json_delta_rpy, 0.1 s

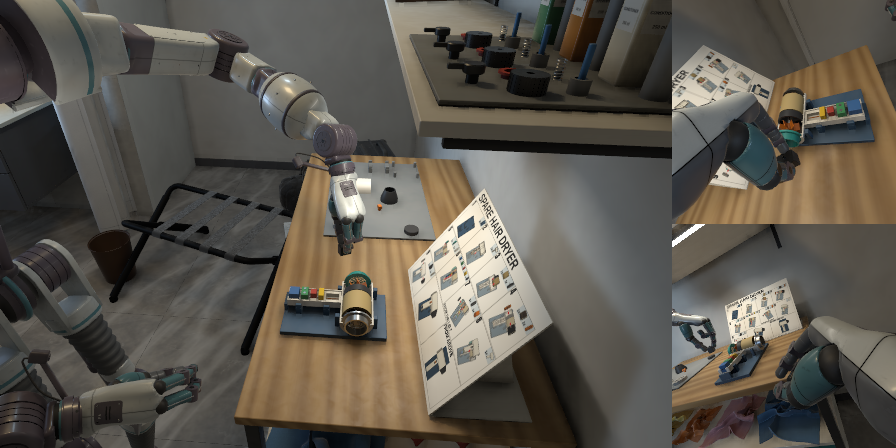R 383 4 67, 8 86 -50, 97 5 25, 6, tips 22 45 153, 30 71 155, 6 71 154. L 533 440 120, 1 1 -100, -72 70 0, 6, tips 22 -38 153, 24 -75 155, 9 -55 83. Base. Camera 817 -338 728, -31 77 -56, 92 38 2

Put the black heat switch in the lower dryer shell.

{"left": {"position": {"x": 2.6, "y": -21.4, "z": 3.0}, "rotation": {"roll": -0.2, "pitch": 0.1, "yaw": -4.0}, "grip": 0.00}}
